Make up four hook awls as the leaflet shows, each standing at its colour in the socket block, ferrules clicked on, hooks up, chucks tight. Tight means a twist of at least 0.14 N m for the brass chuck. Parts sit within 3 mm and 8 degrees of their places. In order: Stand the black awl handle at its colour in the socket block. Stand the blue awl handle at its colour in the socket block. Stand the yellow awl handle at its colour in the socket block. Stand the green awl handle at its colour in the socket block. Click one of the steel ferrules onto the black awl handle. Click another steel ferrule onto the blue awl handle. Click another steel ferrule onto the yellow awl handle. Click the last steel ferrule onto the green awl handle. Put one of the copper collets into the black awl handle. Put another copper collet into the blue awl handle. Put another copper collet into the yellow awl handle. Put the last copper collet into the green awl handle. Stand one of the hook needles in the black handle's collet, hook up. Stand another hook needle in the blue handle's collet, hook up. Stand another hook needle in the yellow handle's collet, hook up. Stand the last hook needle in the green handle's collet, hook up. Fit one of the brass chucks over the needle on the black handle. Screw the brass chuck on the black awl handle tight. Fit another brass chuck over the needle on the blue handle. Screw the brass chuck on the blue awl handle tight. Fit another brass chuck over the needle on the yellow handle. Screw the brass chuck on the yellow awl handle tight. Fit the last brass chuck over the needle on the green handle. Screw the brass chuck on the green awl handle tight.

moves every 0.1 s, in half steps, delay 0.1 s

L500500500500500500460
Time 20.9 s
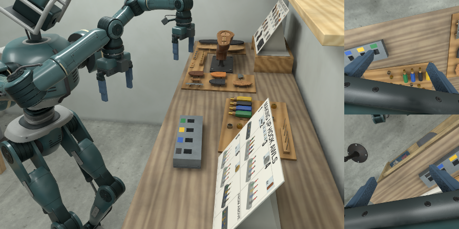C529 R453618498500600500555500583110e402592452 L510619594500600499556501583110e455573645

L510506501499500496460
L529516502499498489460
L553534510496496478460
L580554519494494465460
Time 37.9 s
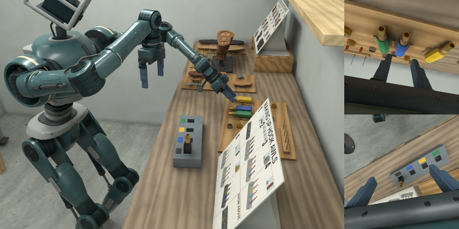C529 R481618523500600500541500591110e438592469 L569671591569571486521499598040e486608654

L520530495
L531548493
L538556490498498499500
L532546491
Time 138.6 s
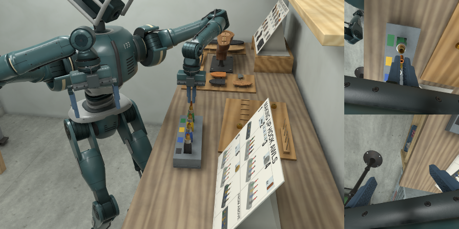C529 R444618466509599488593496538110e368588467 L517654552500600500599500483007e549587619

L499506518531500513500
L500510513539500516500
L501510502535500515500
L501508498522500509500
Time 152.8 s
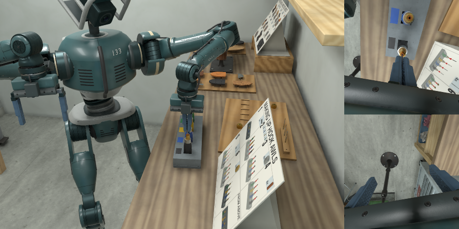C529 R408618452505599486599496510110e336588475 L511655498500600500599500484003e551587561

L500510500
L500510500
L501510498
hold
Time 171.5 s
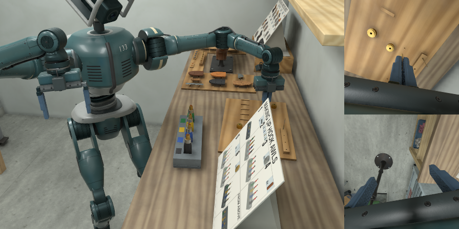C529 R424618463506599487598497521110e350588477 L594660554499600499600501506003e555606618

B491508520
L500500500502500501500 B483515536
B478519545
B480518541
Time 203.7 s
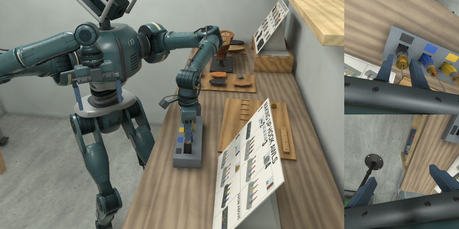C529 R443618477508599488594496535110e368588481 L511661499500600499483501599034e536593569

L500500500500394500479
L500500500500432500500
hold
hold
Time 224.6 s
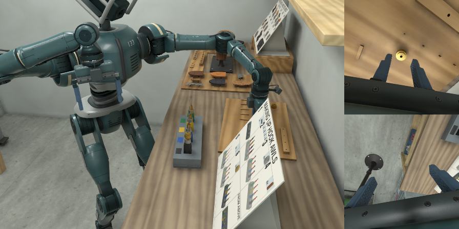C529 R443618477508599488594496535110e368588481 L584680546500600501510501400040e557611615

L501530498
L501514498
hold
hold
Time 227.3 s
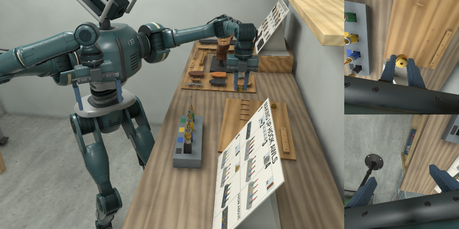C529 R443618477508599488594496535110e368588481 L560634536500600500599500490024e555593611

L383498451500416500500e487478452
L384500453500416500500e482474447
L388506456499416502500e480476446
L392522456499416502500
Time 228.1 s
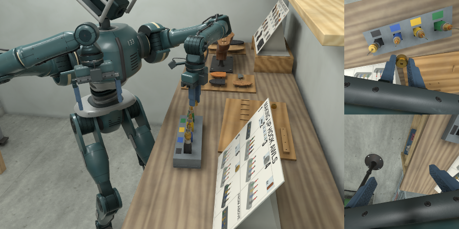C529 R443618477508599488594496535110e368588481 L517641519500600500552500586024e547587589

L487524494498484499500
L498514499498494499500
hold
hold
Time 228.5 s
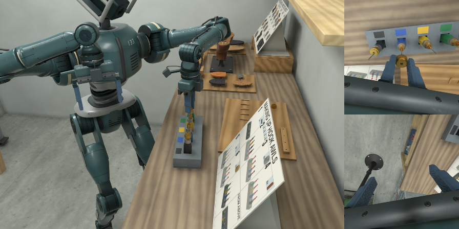C529 R443618477508599488594496535110e368588481 L514646518500600499541501591024e546588586

hold
L496502501
L492504500e495494494
L492506500
L494506500
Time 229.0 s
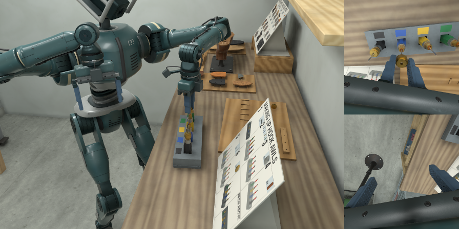C529 R443618477508599488594496535110e368588481 L513646518500600499541501591024e546588586

L498520501
L498530501
L500524500
L500508500
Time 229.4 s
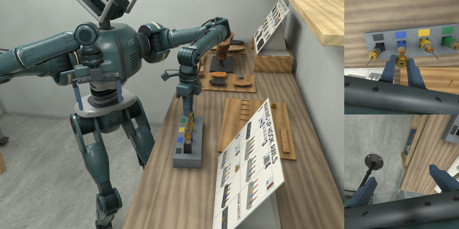C529 R443618477508599488594496535110e368588481 L513650518500600499541501591024e546589585

hold
hold
L501496498502500501500
L501492498
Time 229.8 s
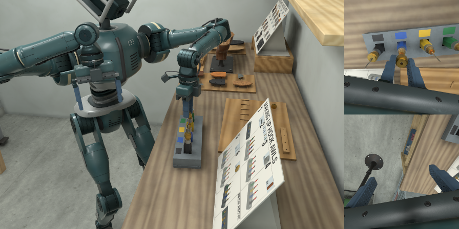C529 R443618477508599488594496535110e368588481 L512651518500600499541501591024e546590585

L502492499
L504498501
L504506501
L501512502
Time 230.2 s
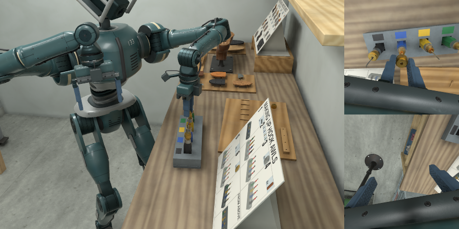C529 R443618477508599488594496535110e368588481 L513649518500600500541500591024e546589585

hold
hold
hold
L502516499
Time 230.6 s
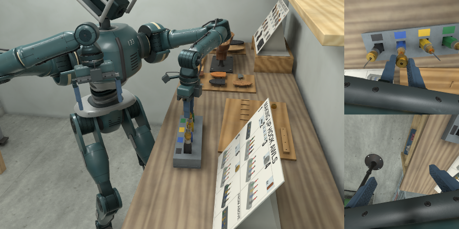C529 R443618477508599488594496535110e368588481 L513651518500600500541500591024e546590585

L505532497499500502500
L504540499498500514500
L504534501497500524500
L504524501497500524500
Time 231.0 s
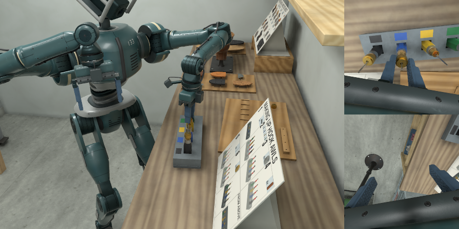C529 R443618477508599488594496535110e368588481 L514657518493600499541504591024e548594586

L501516498497500518500
L497508497
L492504498
L495504496502500492500e493484490
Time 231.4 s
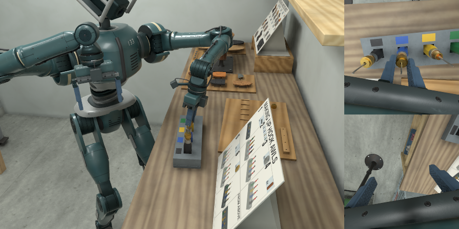C529 R443618477508599488594496535110e368588481 L514660518483598498540509591024e550599589

L497506497503500484500e489480482
L501502498503500476500
L502500501503500476500
L502500499501500484500
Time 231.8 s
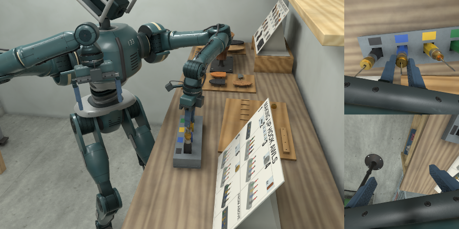C529 R443618477508599488594496535110e368588481 L513660518495600499541503591024e548596585

hold
hold
hold
L500502500500546500500
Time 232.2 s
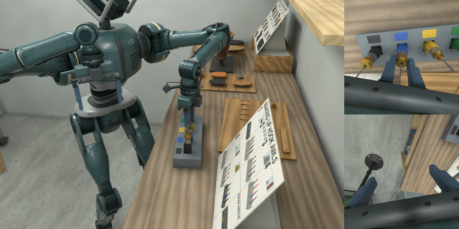C529 R443618477508599488594496535110e368588481 L514660518500600499541501591024e547594584

L500504500500594500500
L500506500500614500500e502508501
L500506500500616500500
L500506500500616500500
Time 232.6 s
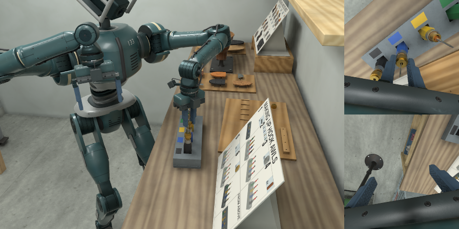C529 R443618477508599488594496535110e368588481 L514660518500600499587501549024e547596584

L500506500500618500500
L500506500500618500500e501508498
L500506500500618500500
L499506502501616498500
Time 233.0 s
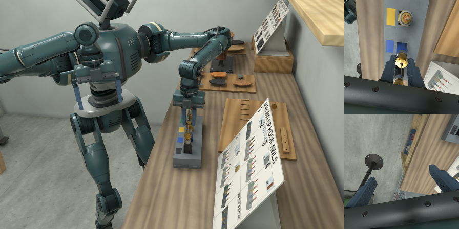C529 R443618477508599488594496535110e368588481 L514660517499600500595501467024e548598584

L499508502501616498500e501508498
L500508500501616498500e501508498
L500504500500616500500e501508498
L500504500500618500500
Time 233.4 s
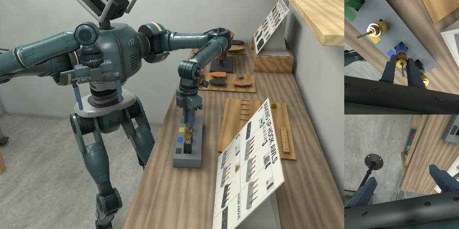C529 R443618477508599488594496535110e368588481 L513661517500600500539500408022e548599584

L500504500500618500500
L502504501500618500500e500504500
L502504499500616500500
L502504499500616500500
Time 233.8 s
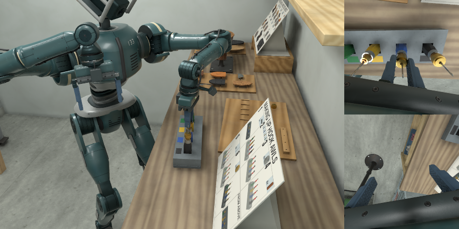C529 R443618477508599488594496535110e368588481 L513661518500600501457500410022e548601584

L502504501500618500500
L500504500498618499500e501502502
L500504500498616499500
L501504498500616500500
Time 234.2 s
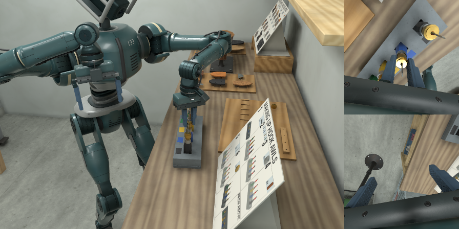C529 R443618477508599488594496535110e368588481 L513661518500600500404500472022e548602584

L501504498500608500500
L501504498498570499500
L501504498498528499500
hold
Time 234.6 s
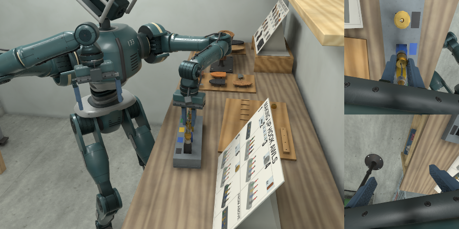C529 R443618477508599488594496535110e368588481 L513661518500600500405500533022e549604584

hold
L500500500500500500500
hold
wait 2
L500500500500500500514
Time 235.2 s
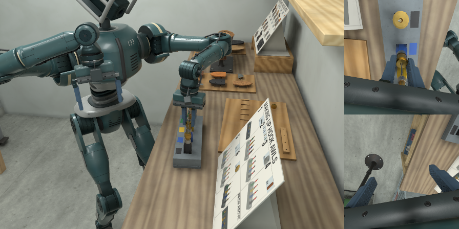C529 R443618477508599488594496535110e368588481 L513661518500600500406500533022e549604584

L500500500500500500512
hold
hold
L500500500500496500500
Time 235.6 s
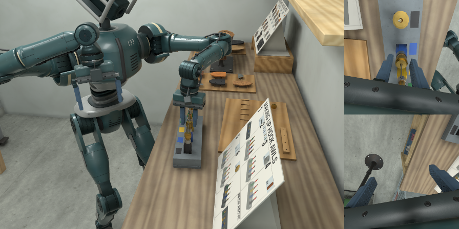C529 R443618477508599488594496535110e368588481 L513661518500600500406500533034e549604584

L501502498500462500500
L501502498500420500500
L501502498501394498500e499496498
L500502500501388498500
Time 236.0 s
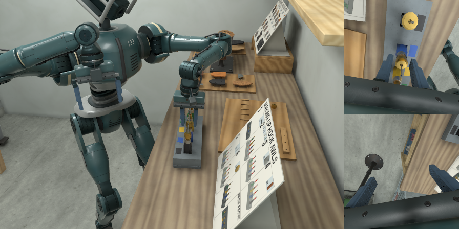C529 R443618477508599488594496535110e368588481 L513661518500600500400500506034e549604584

L500500500500386500500e499490502
L499502502500386500500
L499500502500386500500
L498500501500386500500e500496500
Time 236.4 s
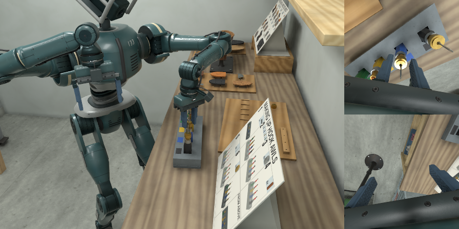C529 R443618477508599488594496535110e368588481 L513661517500600501427500431034e548603584

L500500500500386500500
L501500498500386500500e498488499
L501500498500386500500
L500498500500386500500
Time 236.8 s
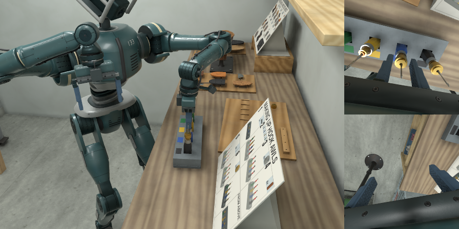C529 R443618477508599488594496535110e368588481 L513661518500600500501500400034e548602584

L500498500500386500500
L500498500500386500500e498488499
L501500498500388500500
L500500500500388500500
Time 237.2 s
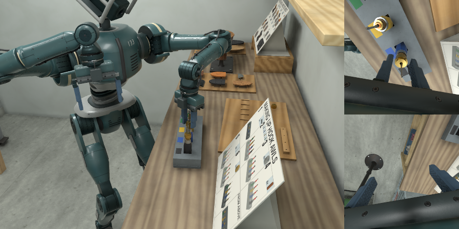C529 R443618477508599488594496535110e368588481 L514661517500600500574500433034e548600584

L500500500500386500500e498492499
L500500500500386500500
L500500500500386500500
L500502500499386502500e498490499
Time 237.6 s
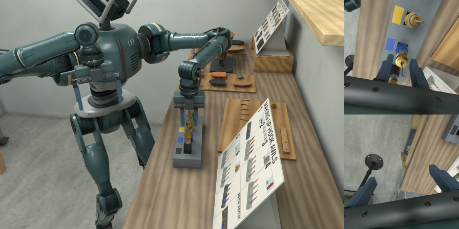C529 R443618477508599488594496535110e368588481 L514661517500600500600500508034e548599584

L500502500499386502500
L500500500500386500500
L499500502500386500500e498486501
L499498502500386500500
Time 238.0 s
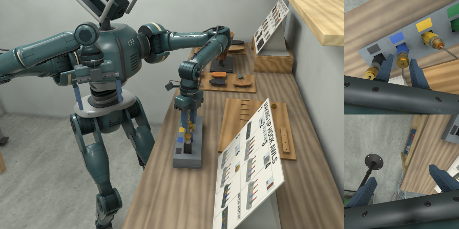C529 R443618477508599488594496535110e368588481 L513661518500600499562501579034e547597584

L499498502500386500500
L500500500500386500500
L501502498500386500500e496488499
L501500498500390500478
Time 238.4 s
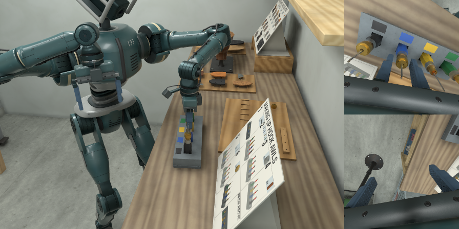C529 R443618477508599488594496535110e368588481 L513661518500600500484500599034e547595584

L501498498500424500500
L500500500500468500500
L500500500
L500500500500502500500
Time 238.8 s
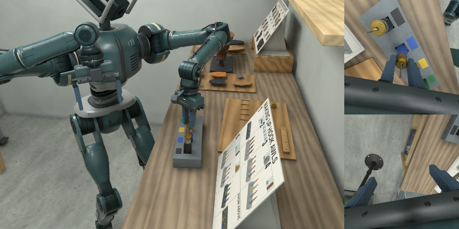C529 R443618477508599488594496535110e368588481 L513661518500600500435500576024e546593584

L500500500500536500500
L499500502500582500500e502506501
L499502502500608500500
L502502501500612500500
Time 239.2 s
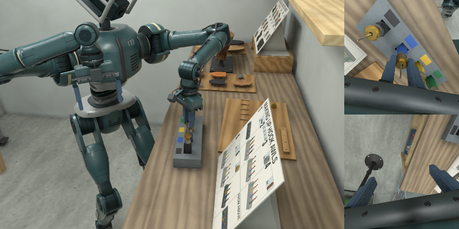C529 R443618477508599488594496535110e368588481 L513661518500600500458500591023e546594584

L502500501500612500500e502506501
L502500499500614500500
L502500499500614500500
L502500499498614499500
